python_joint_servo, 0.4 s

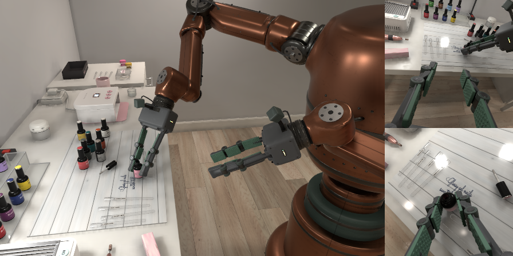R joints -20 103 -4 125 38 -26 -116, 572 -491 41, 64 6 -77, 9 -100 0, 28. L joints 75 26 -79 120 13 -54 66, 523 -255 129, 44 -77 -47, -87 -50 0, 50. Torso joints 258. Camera 1014 41 532, -70 -54 -48, -61 79 0
right.servo_j([-0.345, 1.798, -0.064, 2.181, 0.659, -0.459, -2.017])
right.gripper.move(0.028)
left.servo_j([1.305, 0.454, -1.380, 2.089, 0.226, -0.942, 1.146])
left.gripper.move(0.050)
torso.move(0.258)

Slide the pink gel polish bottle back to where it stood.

right.servo_j([-0.638, 1.688, 0.270, 2.175, 0.753, -0.524, -2.154])
right.gripper.move(0.000)
left.servo_j([1.306, 0.454, -1.379, 2.090, 0.227, -0.945, 1.147])
